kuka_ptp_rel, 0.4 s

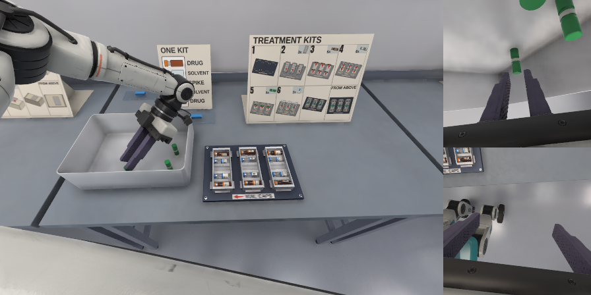R joints 147 72 -105 119 -54 115 -127, 290 -329 322, 0 0 -100, 0 -100 0, 128. L joints 101 21 -138 76 118 -107 2, 369 329 66, -64 51 -57, -63 -78 0, 25. Torso joints 386. Base. Head 10 52. Camera 144 13 487, 60 11 -79, 17 -98 0

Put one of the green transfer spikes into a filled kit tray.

R: PTP_REL {A1 0.12, A2 -0.14, A3 0.08, A4 -0.19, A5 0.16, A6 0.15, A7 0.03}
L: PTP_REL {A1 -4.90, A2 -0.29, A3 1.77, A4 -3.15, A5 -2.70, A6 0.73, A7 0.04}
L: GRIP(8.8)
SET_torso({t1 -1.4})
